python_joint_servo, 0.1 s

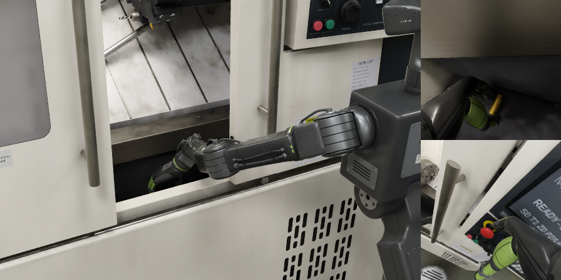R joints 166 -6 -95 36 -58 115 -132, 296 30 823, 0 0 -100, 100 0 0, 96, tips 15 -12 123, 21 106 124, 4 106 125, -13 107 122, -28 104 102. L joints 57 36 -76 51 36 -54 86, 622 386 37, 5 -10 -99, -64 -76 4, 44, tips 15 -17 124, 21 -76 125, 4 -77 125, -13 -77 122, -28 -78 109. Torso joints 436. Camera -953 1103 1159, 77 -43 -47, -47 -88 3
right.servo_j([2.895, -0.098, -1.657, 0.635, -1.020, 2.011, -2.311])
right.gripper.move(0.096)
right.move_thumb(0.015, -0.012, 0.123)
right.move_index(0.021, 0.106, 0.124)
right.move_middle(0.004, 0.106, 0.125)
right.move_ring(-0.013, 0.107, 0.122)
right.move_little(-0.028, 0.104, 0.102)
left.servo_j([0.986, 0.623, -1.331, 0.898, 0.623, -0.943, 1.504])
left.gripper.move(0.044)
left.move_thumb(0.015, -0.017, 0.124)
left.move_index(0.021, -0.076, 0.125)
left.move_middle(0.004, -0.077, 0.125)
left.move_ring(-0.013, -0.077, 0.122)
left.move_little(-0.028, -0.078, 0.109)
torso.move(0.436)

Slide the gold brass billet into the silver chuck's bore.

left.servo_j([0.975, 0.604, -1.330, 0.864, 0.613, -0.919, 1.507])
left.move_thumb(0.015, -0.018, 0.124)
left.move_ring(-0.012, -0.077, 0.122)
left.move_little(-0.028, -0.079, 0.109)
